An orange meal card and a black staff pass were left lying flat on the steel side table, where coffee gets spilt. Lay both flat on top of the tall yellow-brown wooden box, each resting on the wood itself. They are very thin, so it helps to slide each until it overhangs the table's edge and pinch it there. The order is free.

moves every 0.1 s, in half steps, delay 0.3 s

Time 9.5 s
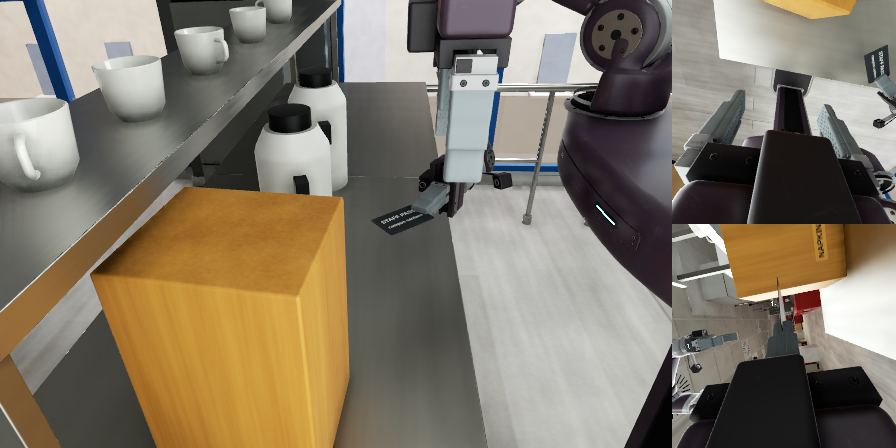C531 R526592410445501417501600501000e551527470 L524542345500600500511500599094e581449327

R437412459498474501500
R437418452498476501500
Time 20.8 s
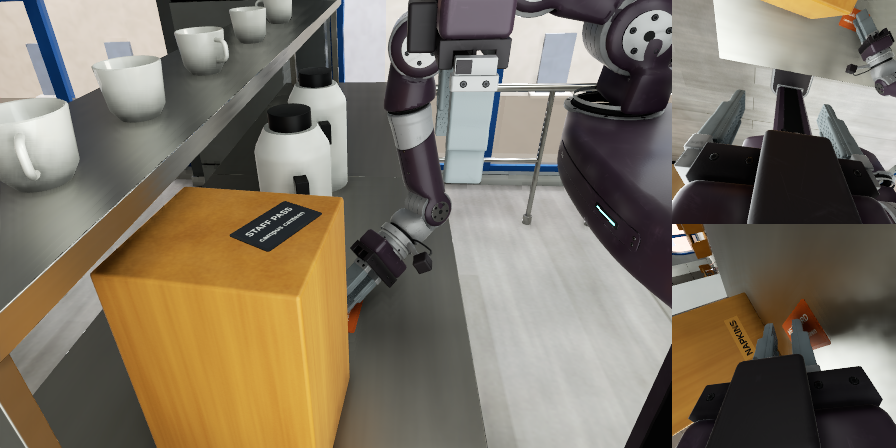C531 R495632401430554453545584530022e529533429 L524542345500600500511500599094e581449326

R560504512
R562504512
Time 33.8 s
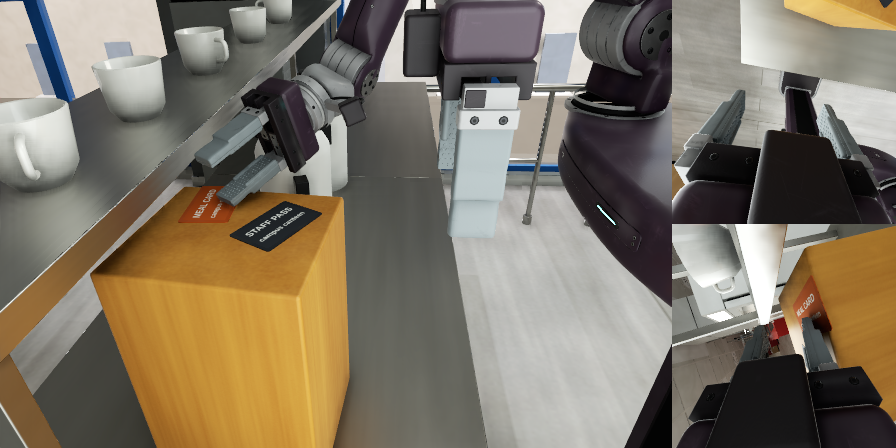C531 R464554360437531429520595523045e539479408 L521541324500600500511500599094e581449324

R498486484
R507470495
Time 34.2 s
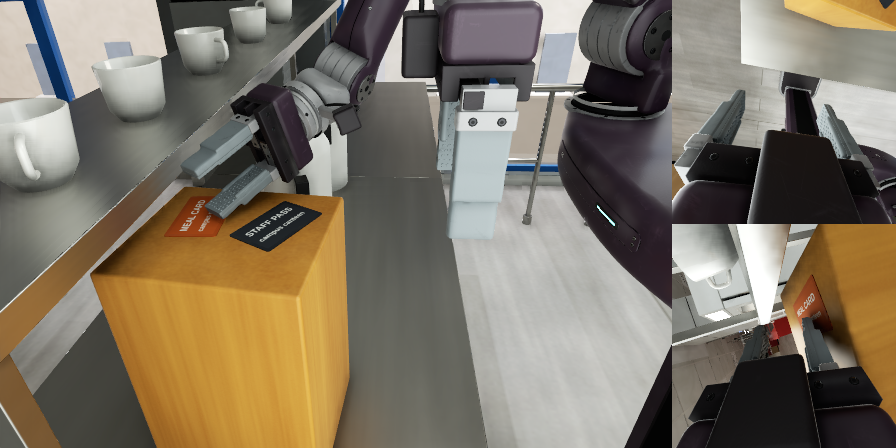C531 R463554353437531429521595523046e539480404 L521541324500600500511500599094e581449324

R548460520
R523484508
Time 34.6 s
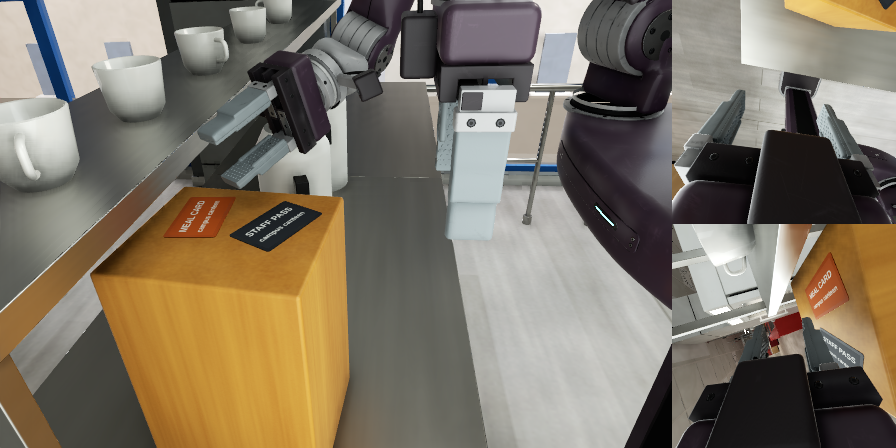C531 R470545356437531429521595523046e546472406 L521541324500600500511500599094e581449324

hold
hold
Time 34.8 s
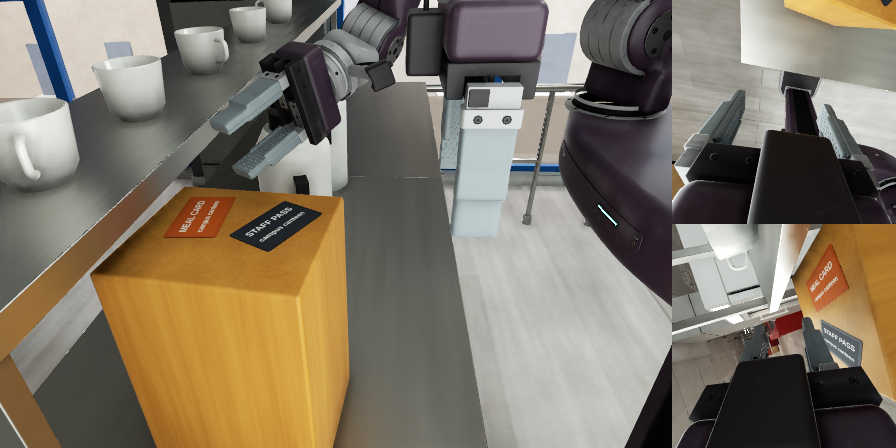C531 R471544356437531429521595523046e548470406 L521541324500600500511500599094e581449324

R505496504
hold
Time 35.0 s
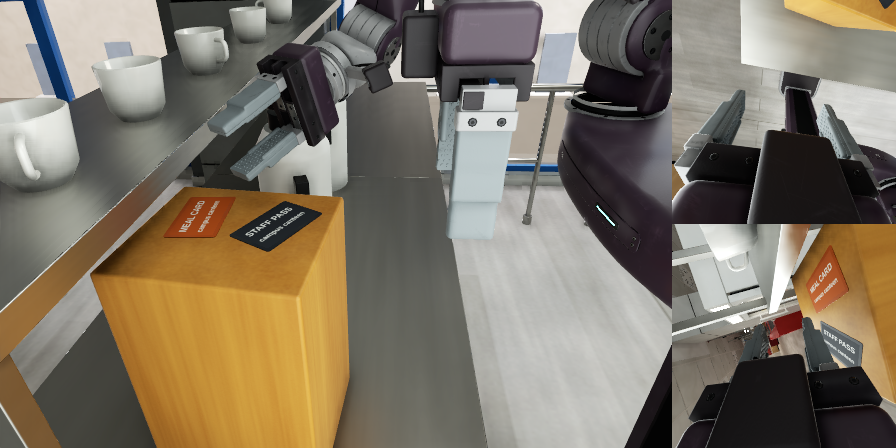C531 R471544356437531429521595523046e548471407 L521541324500600500511500599094e581449324

R504496502
hold
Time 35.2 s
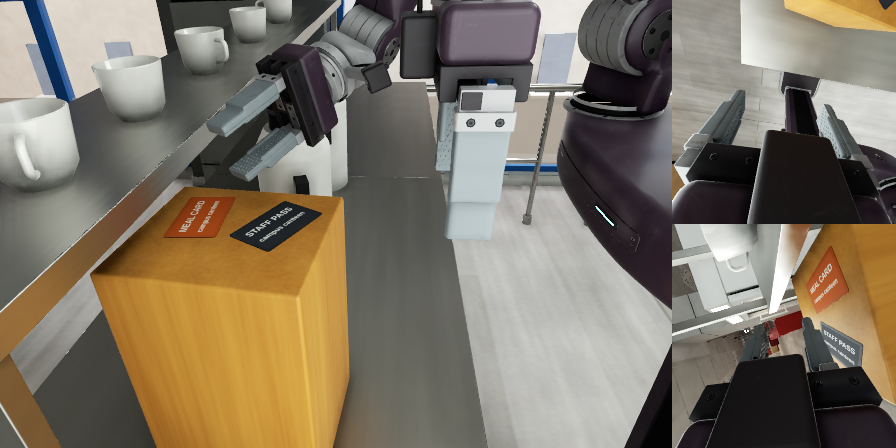C531 R471544356437531429521595523046e548471407 L521541324500600500511500599094e581449324

hold
hold
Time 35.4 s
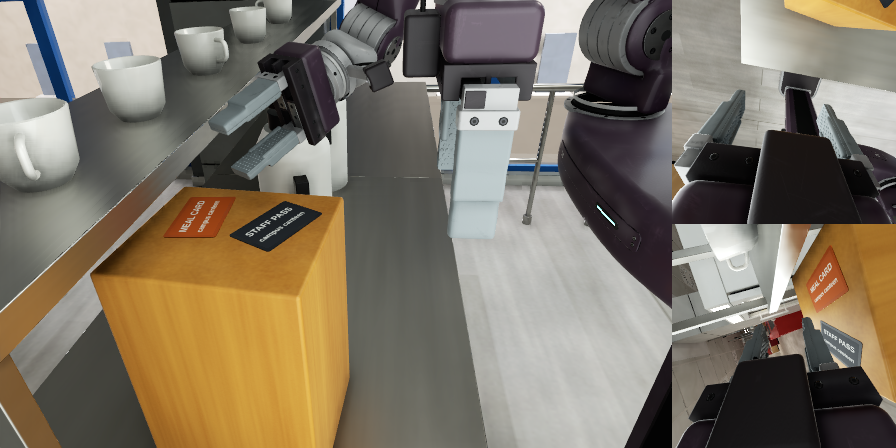C531 R471544356437531429521595523046e548470407 L521541324500600500511500599094e581449324

R517480527500500500540
R532462559500500500540
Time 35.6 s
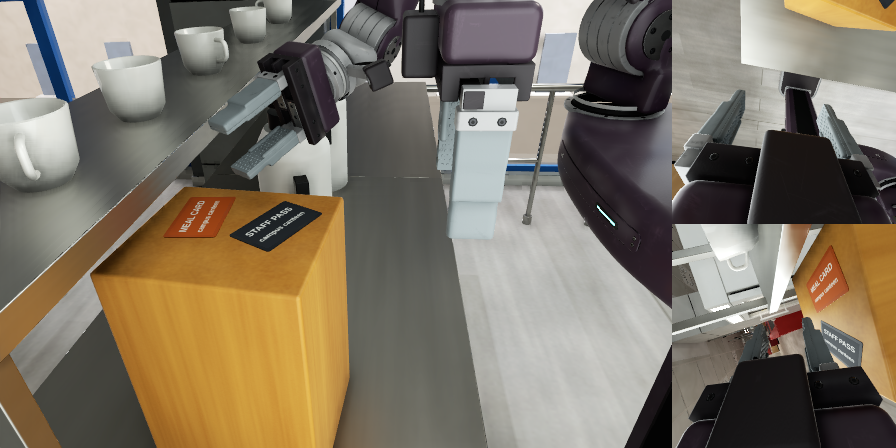C531 R471544356437531429521595523046e548470407 L521541324500600500511500599094e581449324

R538456586500500500531
R534462601
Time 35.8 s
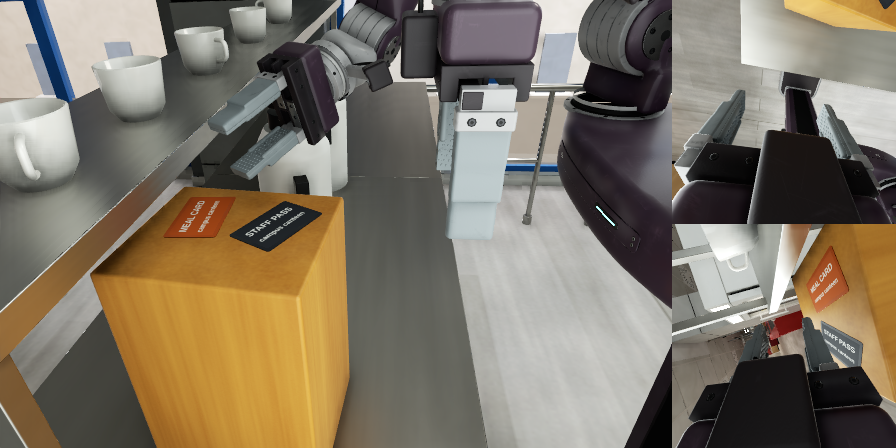C531 R471544356437531429521595523046e548470407 L521541324500600500511500599094e581449324

R532474607
R531486606
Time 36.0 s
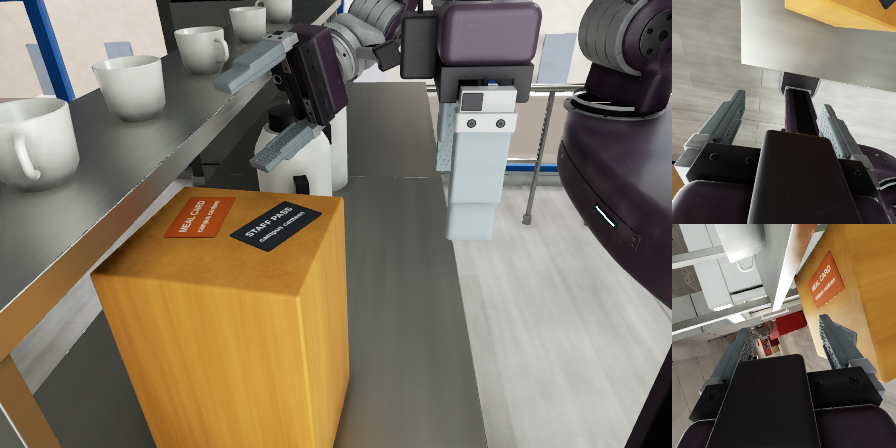C531 R475539363437531429521595523094e551467410 L521541324500600500511500599094e581449324

R527492591
R521496571
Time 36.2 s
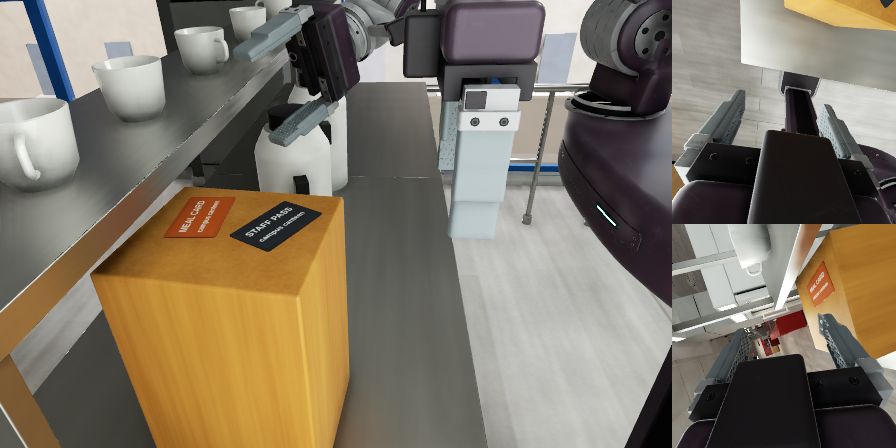C531 R478535374437531429520595523094e556463416 L521541324500600500511500599094e581449324

R513498540
hold
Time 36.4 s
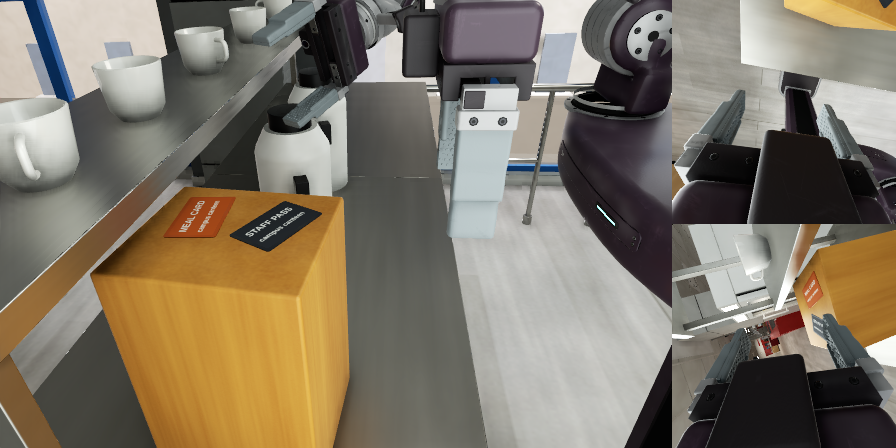C531 R481534385437531429521595523094e559462421 L521541324500600500511500599094e581449324

hold
hold
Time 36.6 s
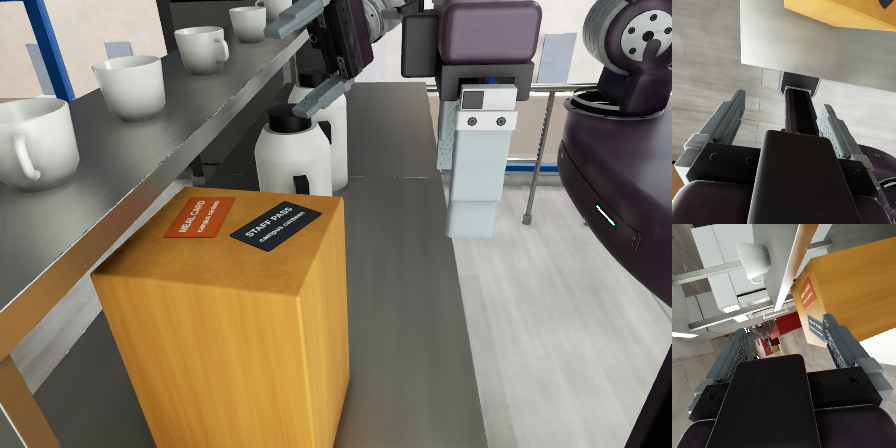C531 R483534392437531429521595523094e560461425 L521541324500600500511500599094e581449324

hold
hold
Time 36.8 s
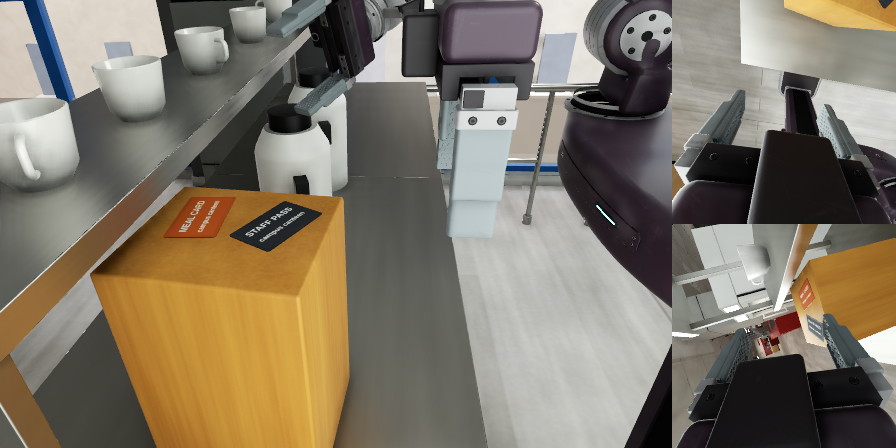C531 R483534392437531429521595523094e560461426 L521541324500600500511500599094e581449324

hold
R503500500
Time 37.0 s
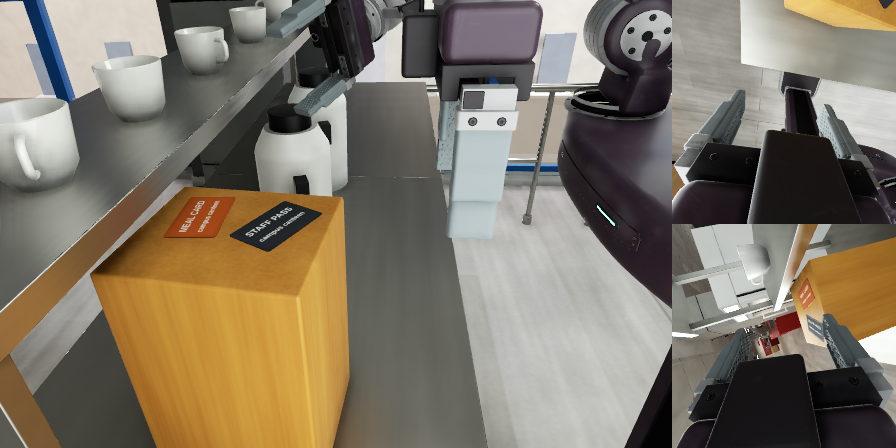C531 R483534392437531429521595523094e560461426 L521541324500600500511500599094e581449324

hold
hold
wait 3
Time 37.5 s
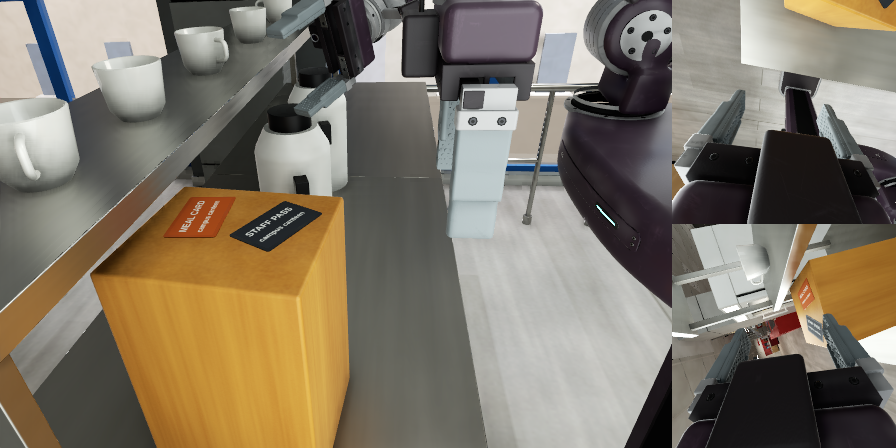C531 R483534392437531429521595523094e560461426 L521541324500600500511500599094e581449324

hold
hold
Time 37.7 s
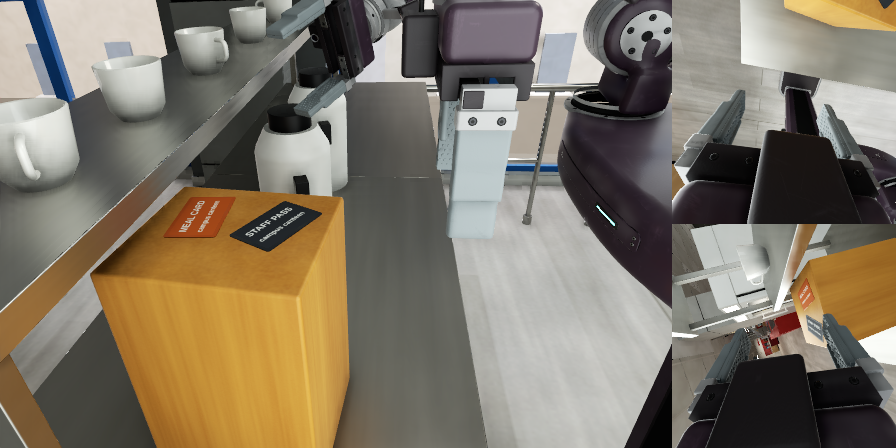C531 R483534392437531429521595523094e560461426 L521541324500600500511500599094e581449324

hold
hold
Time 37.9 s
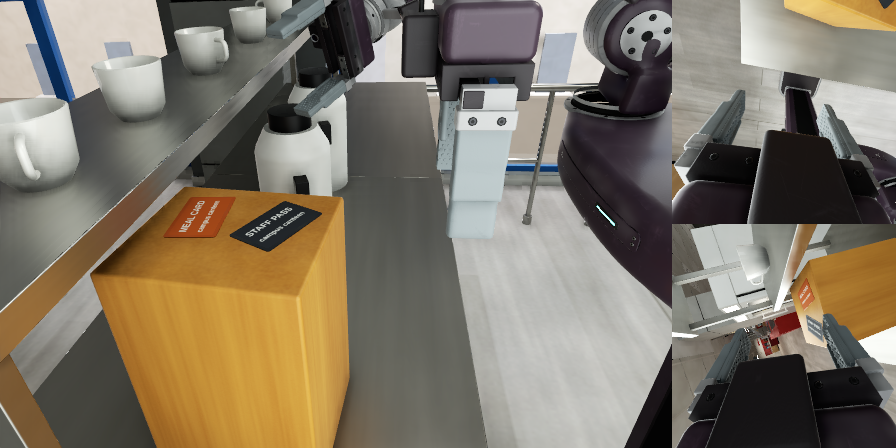C531 R483534392437531429521595523094e560461426 L521541324500600500511500599094e581449324

hold
hold
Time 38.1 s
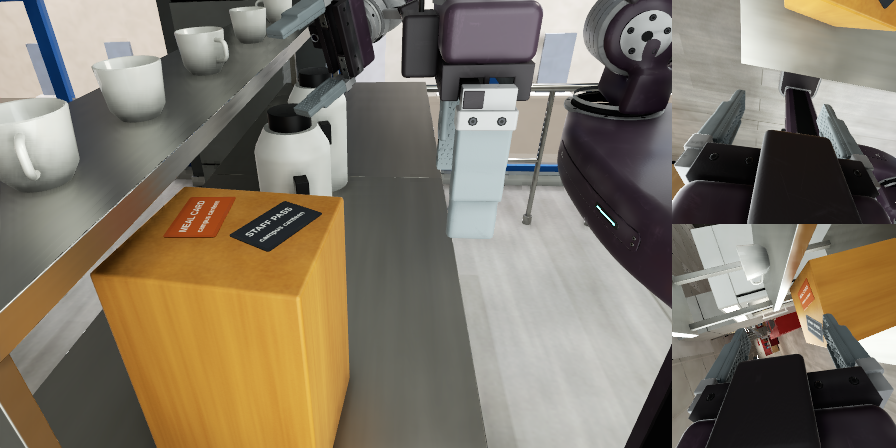C531 R483534392437531429521595523094e560461426 L521541324500600500511500599094e581449324

done
